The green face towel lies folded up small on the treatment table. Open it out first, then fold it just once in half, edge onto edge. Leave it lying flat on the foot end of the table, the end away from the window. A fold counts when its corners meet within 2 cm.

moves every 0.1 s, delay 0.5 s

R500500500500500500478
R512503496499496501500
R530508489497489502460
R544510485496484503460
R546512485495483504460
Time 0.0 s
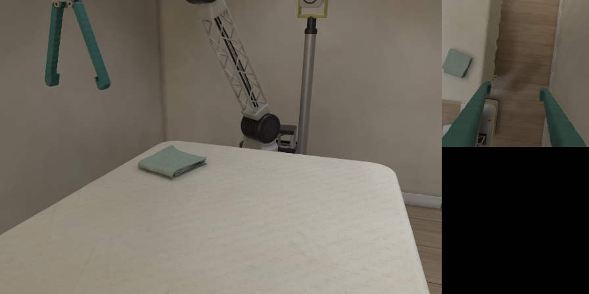C519 R380548559500600500406500534190e484460633

R546512485495483504460
R545511486495483503460
R545512485496483503460
R545511485496483503460
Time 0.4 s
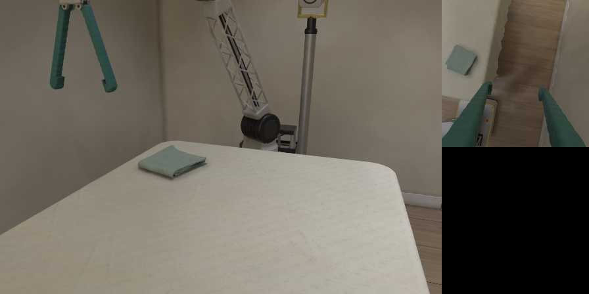C519 R388551556498600498403499524179e489457635

R546511484495483504460
R545512485495483504460
R546512485496483504465
R545513484497484504462
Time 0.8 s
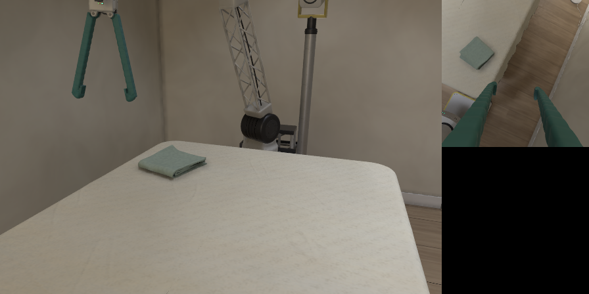C519 R407556549494599491400493499143e508448643

R545512484496484504500
R545512485496483504470
R545512485497483505500
R546512485497483505479
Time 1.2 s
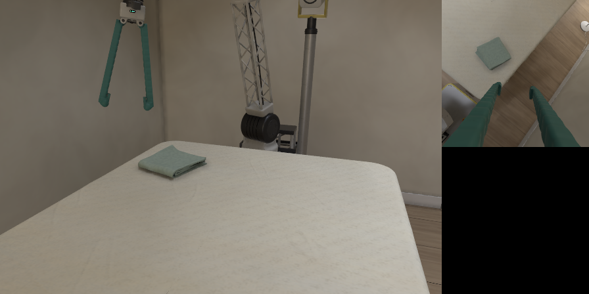C519 R427562542489598484404485474107e524443651

R546512485497483505500
R545512485497484505490
R545512484497484506500
R545512485498483506492
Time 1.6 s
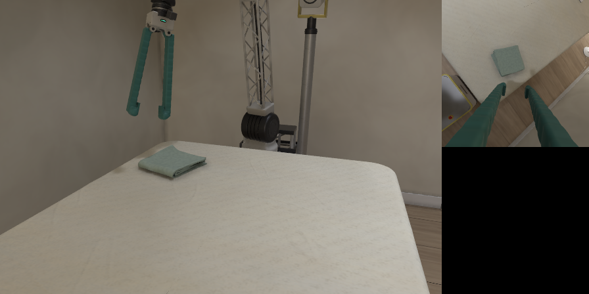C519 R446567535485596477415476453071e536440659

R545513485498484506500
R545513485498484506500
R534509489498487504500
R515504495
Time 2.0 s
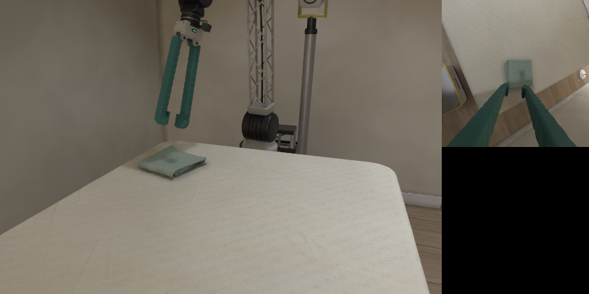C519 R466573529481594471432466435048e545439667

R502501499
hold
hold
hold
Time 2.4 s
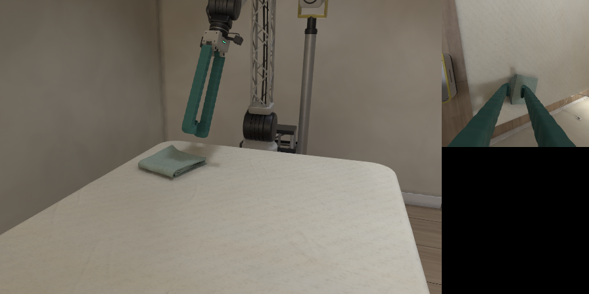C519 R485578522477591465453458422042e550438672

R498510497
R496520494500501500500
R496525493
R497521494
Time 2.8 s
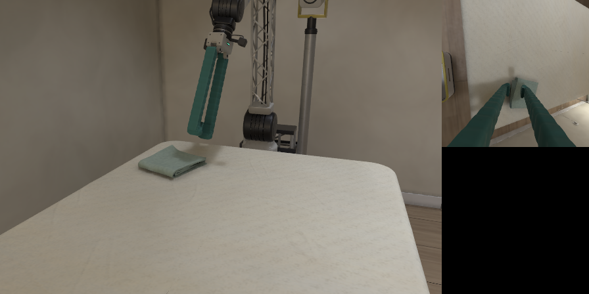C519 R486578521479591463455458421042e550438673

R498517496
R499511497
R499508499
R499508499
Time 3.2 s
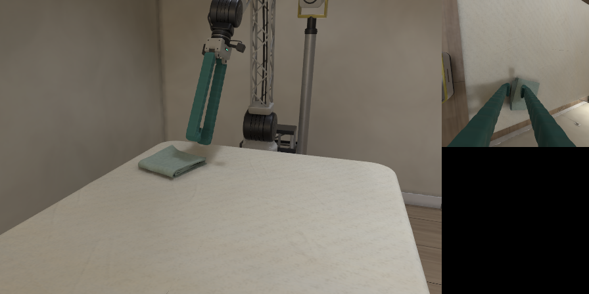C519 R485584520479591464454458422042e549438670

R500506500
R500502500
hold
hold
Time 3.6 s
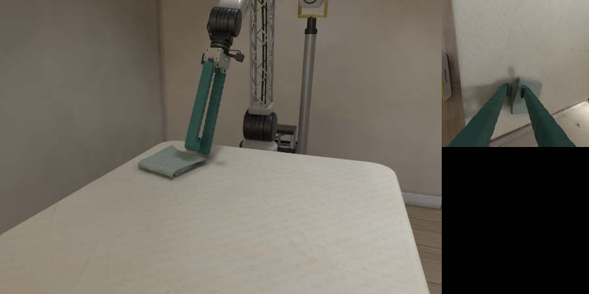C519 R485590518479591464454458422042e547439665

R500502500
R500504500
hold
hold
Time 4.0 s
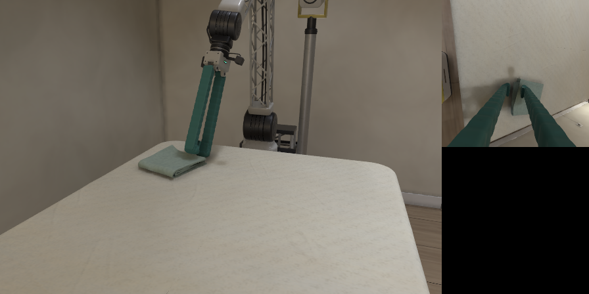C519 R484592518479591463454458422042e547439664

R500503500
R500504500
hold
hold
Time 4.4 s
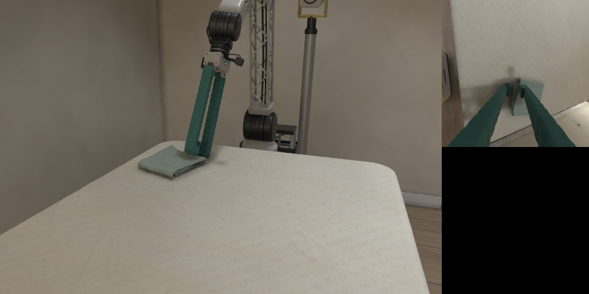C519 R484593518479591464454458422042e547439664

R498502496
R495499492
R494498489
R495496491
R495493492
R495492492499500501490
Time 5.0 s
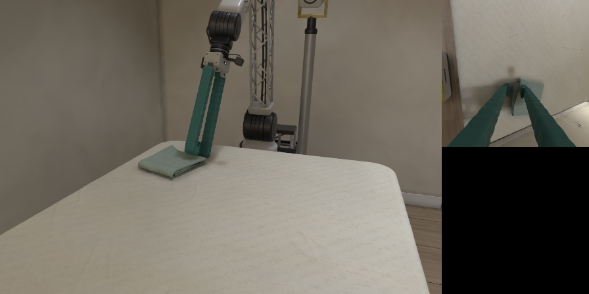C519 R484593518479591464454458422042e547439663

R496495493
R497499495500500500479
R499502499
R501502503500500500468
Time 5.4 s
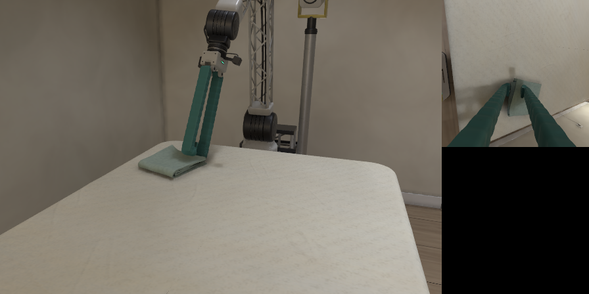C519 R482592514479591464454458422042e545439660

R503502505
R503503505500500500471
R503503505
R503502505500500500500
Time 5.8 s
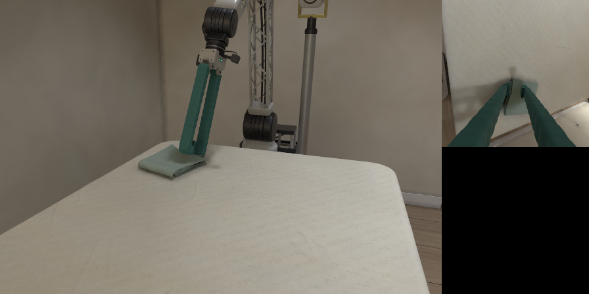C519 R481591512479591464454458422041e545439658

R502501503
hold
hold
R500499500
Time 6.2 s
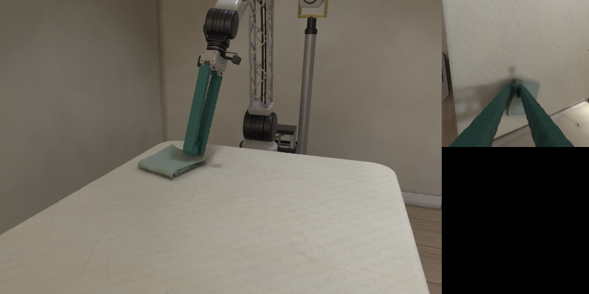C519 R482592513479591464454458422007e545439660

R501495503
R504491507
R507487512
R508487514
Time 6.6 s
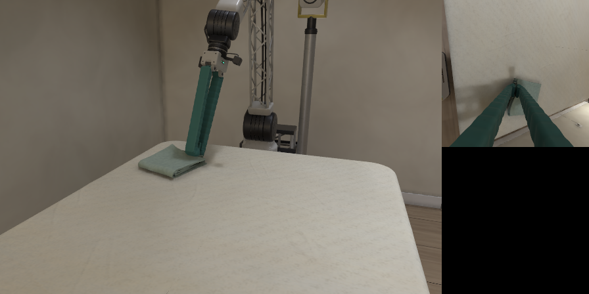C519 R482592514479591464454458422000e546439661

R506492510
hold
hold
R500500500
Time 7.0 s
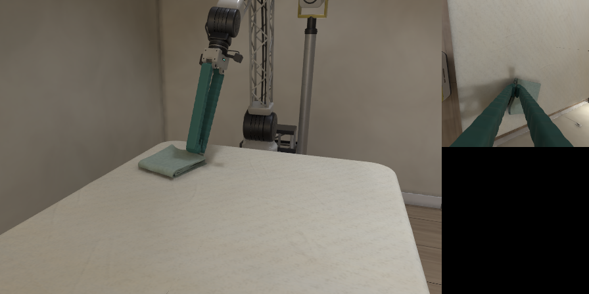C519 R484590517479591464454458422000e546439663

hold
hold
hold
hold
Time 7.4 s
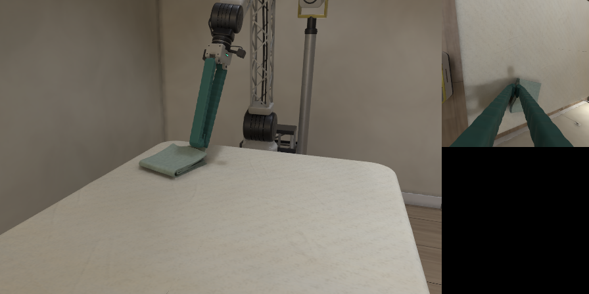C519 R486587520479591463454458422000e549438668

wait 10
R505500505499501500500
R511500510499502499500
R516499515499503499500
R517501517500503499500
R519500519500503498500
R520501519500503498500
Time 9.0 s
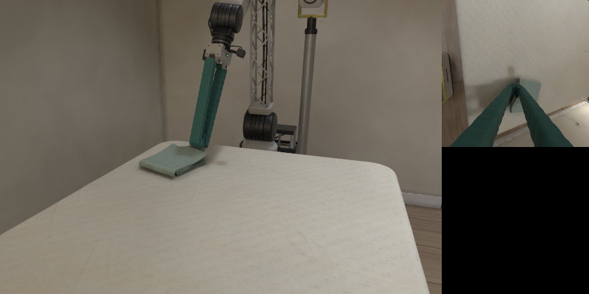C519 R486587520479591464454458422000e548438668

R521500520500503498500
R521501520500503498500
R520501519500503498500
R519501518500502498500
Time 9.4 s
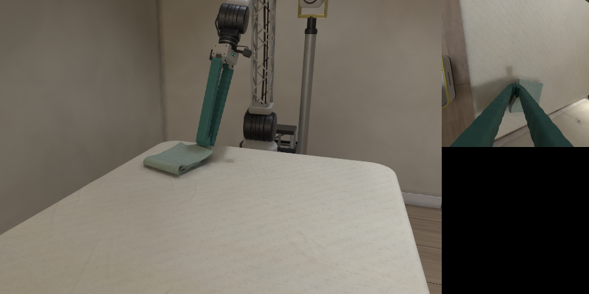C519 R491587525478590463451457424000e551438675

R512501511500501498500
R504500504
hold
hold
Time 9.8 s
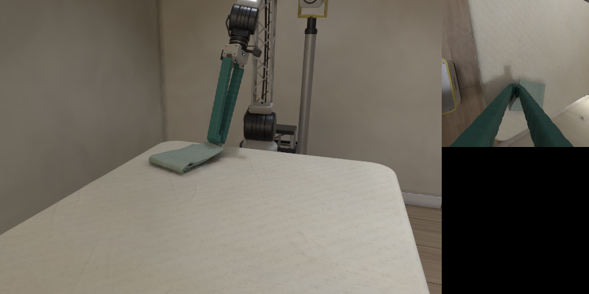C519 R500587534478590463447457427000e554438685

hold
hold
R513500502501505500500
R526500503502510500500
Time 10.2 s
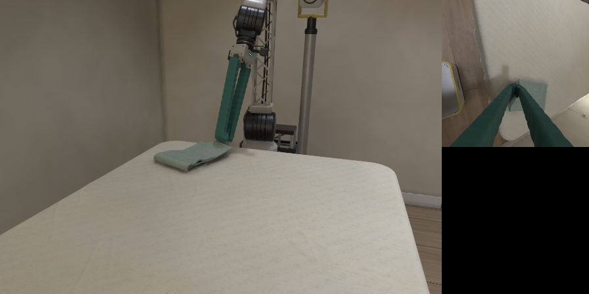C519 R506588538478590463445457429000e556438691

R532500502502511501500
R532501501502511501500
R533501501502512500500
R535500499502513499500
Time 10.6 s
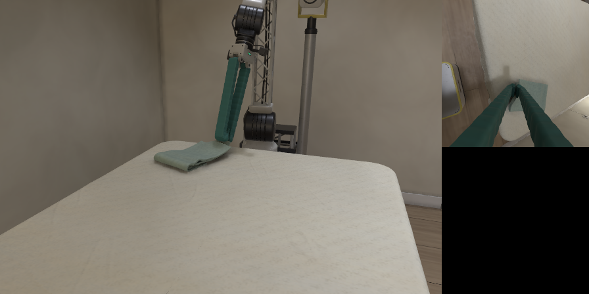C519 R506588538479591463445458428000e556438690

R537500497501513499500
R539502494501514498500
R540501492501514498500
R540502488502514497500
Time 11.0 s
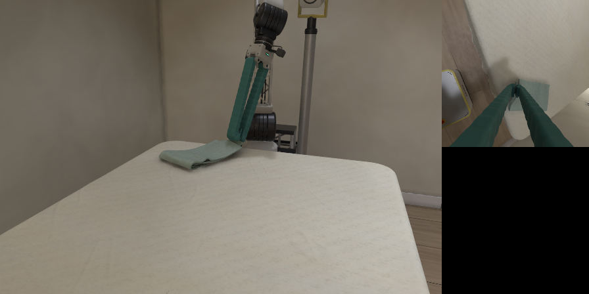C519 R518588539471591469435458437000e554438688

R539502485501514497500
R538503482501514497500
R537502481501514497500
R535503479500514497500
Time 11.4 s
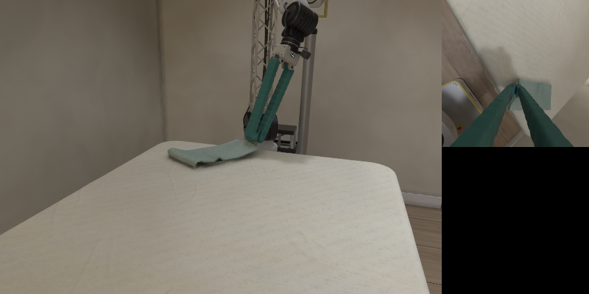C519 R533587538464590477424457451000e554438678

R535503478500514497500
R535504477500513497500
R534504477500512497500
R530505480500511498500
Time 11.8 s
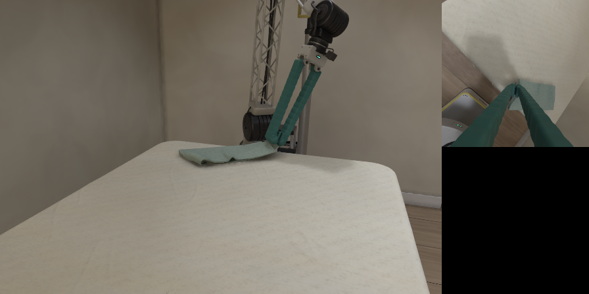C519 R550588532461591486415458468000e560439660

R526506482500509498500
R523508483500507498500
R520509484500506498500
R514508489500504498500
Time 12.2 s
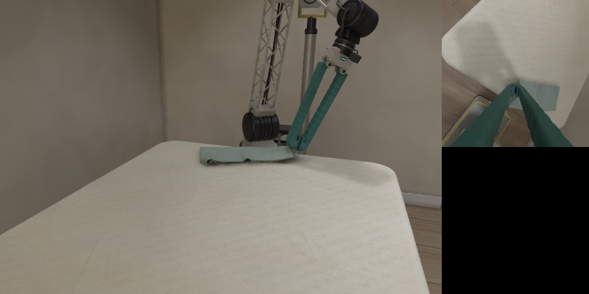C519 R565589522461592494409461486000e568443641

R506503496
hold
hold
hold
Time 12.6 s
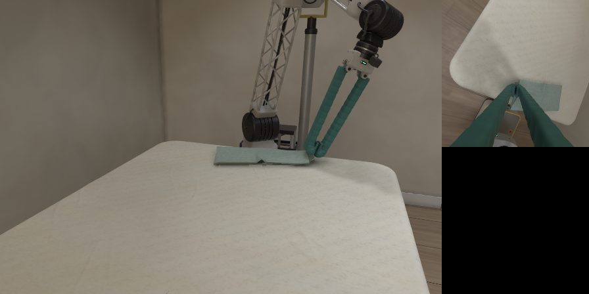C519 R577592514463593500407463499000e575448627

hold
hold
hold
hold
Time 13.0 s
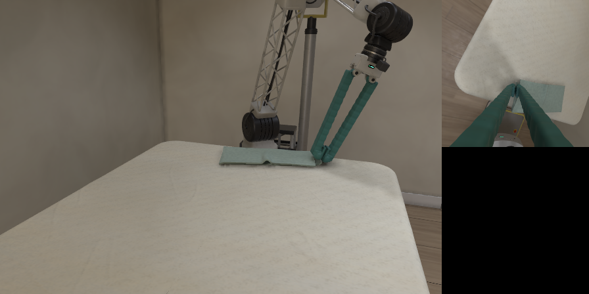C519 R581594511464593502407464502000e577450622

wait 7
R500499500500500500514
R500498500500500500528
R499497500
R500495500500500500534
R504492500
R508488500500500500539
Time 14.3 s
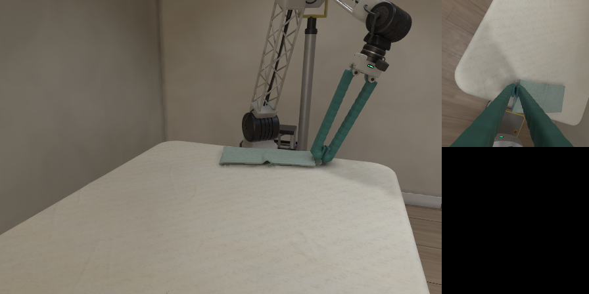C519 R581594511464593501407464502000e576450622

R512481499
R513477499500501500500
R503483498498507498500
R490492498495514497500
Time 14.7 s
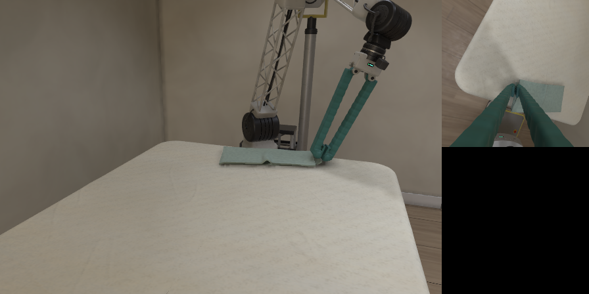C519 R581592511464593501407464502003e576449623

R482496496494517496500
R483496496494517496500
R482496496494517496500
R483495497494517497500
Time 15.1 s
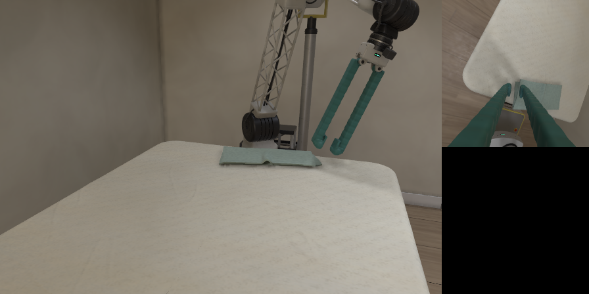C519 R585585511464593501407464502037e577449624

R483496496495517497500
R483497496495518497500
R483497496495518496500
R483496497495517496500
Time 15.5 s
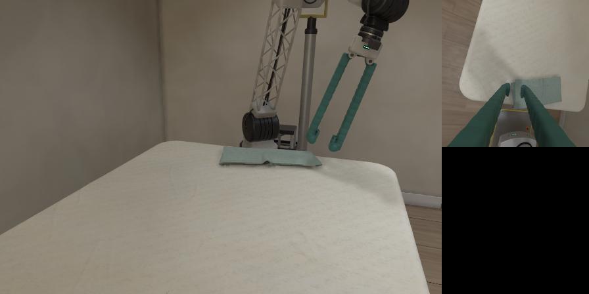C519 R580582509470595502408470526042e573448626

R483496497496517497500
R483496497496518497500
R483496496496518497500
R483495496496518496500
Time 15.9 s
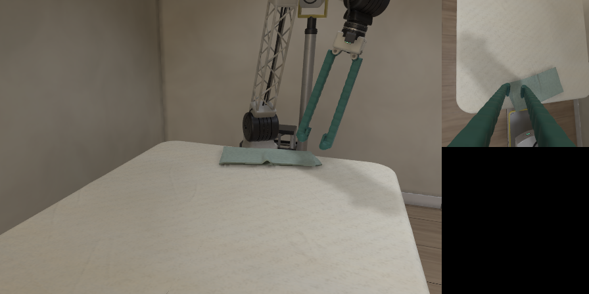C519 R572581508475597501417478551042e568447627

R483496496497518497500
R483497497498518497500
R483497496498517497500
R483496496497518496500
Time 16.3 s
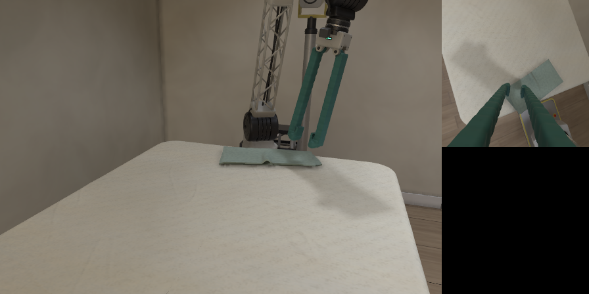C519 R565579506481598501432486572042e563446629

R483496496498518496500
R483496497498518497500
R483497496499518497500
R484495497499518497500
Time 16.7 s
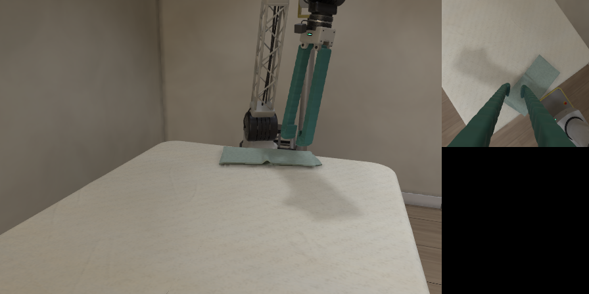C519 R558578505488599501454493588042e559446629

R482497496499518497500
R484496497499517497500
R490498498500510498500
R497499499
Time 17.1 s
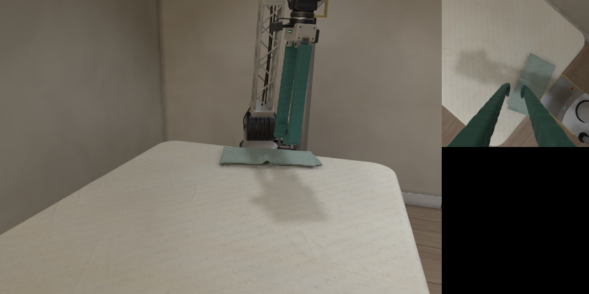C519 R550576503494600501479498598042e555446629

hold
R500500500499500501500
R500500500
hold
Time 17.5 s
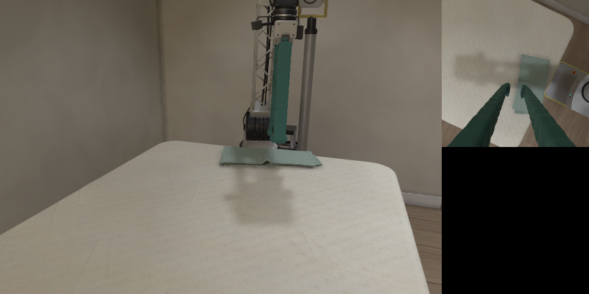C519 R543574502500600500505500600042e551446628

R501502501
R504514507
R506527512
R506534513
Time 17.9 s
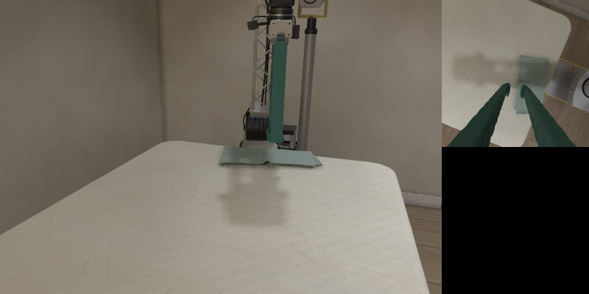C519 R543574502500600500508500600042e550446628

R505533510
R503527506
R501519502
R500513500
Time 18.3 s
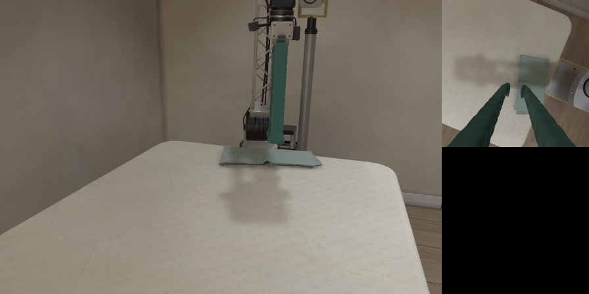C519 R543577503500600500508500600042e551446629

R500511501500500500489
R500506503
R500502505500500500479
R500500506
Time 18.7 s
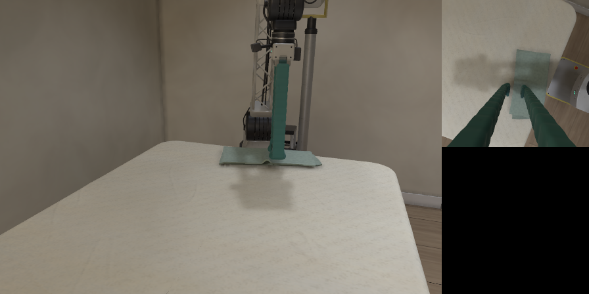C519 R545590507500600500508500600042e551446630

R501500506500500500473
R501500506
R500500506500500500490
R500500506500500500494
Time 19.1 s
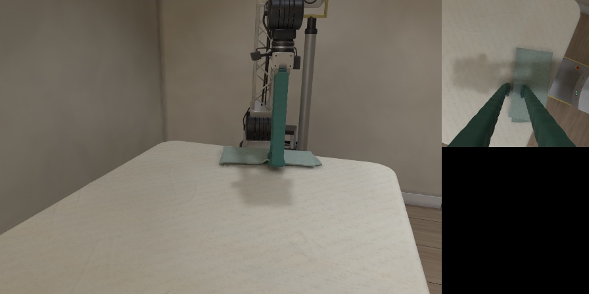C519 R546595507500600500508500600042e551446628

R500500506500500500495
R500500504500500500495
R500500502500500500495
R500500500501500500495
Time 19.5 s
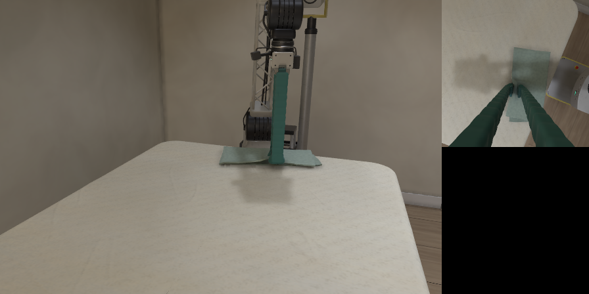C519 R546595510500600500508500600012e551445631

hold
R500497496
R500492493
R499489489
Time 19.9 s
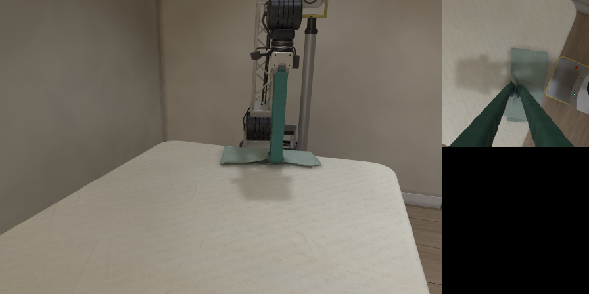C519 R546595512500600500508500600009e552445633

R499487487
R499492492
hold
R500500500
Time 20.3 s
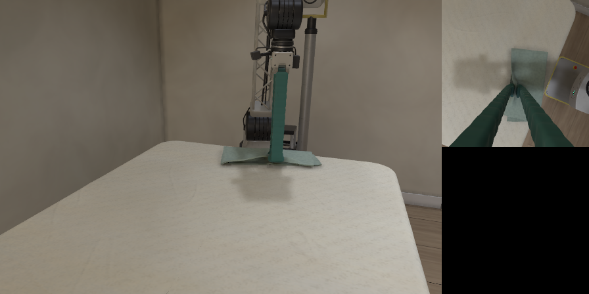C519 R546594512500600500508500600006e552445632

hold
hold
hold
hold
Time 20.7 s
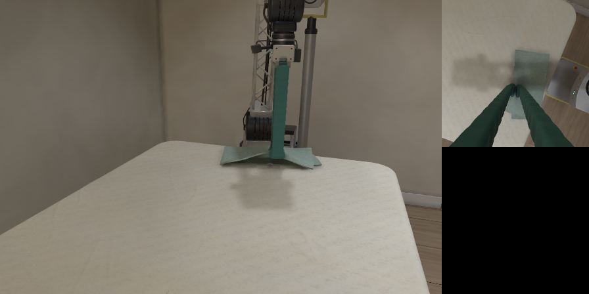C519 R546590507500600501508499600004e551446629

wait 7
R498498483
R497496466502500499500
R497496457
R497497457503501500500
R496498458
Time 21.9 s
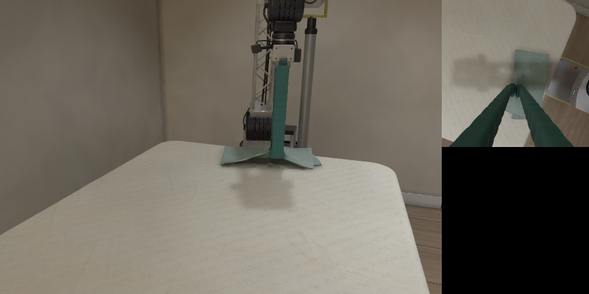C519 R546590507500600500508500600004e551446629

R496500458502500500500
R496499459
R497501458501500500500
R497500458501500500500
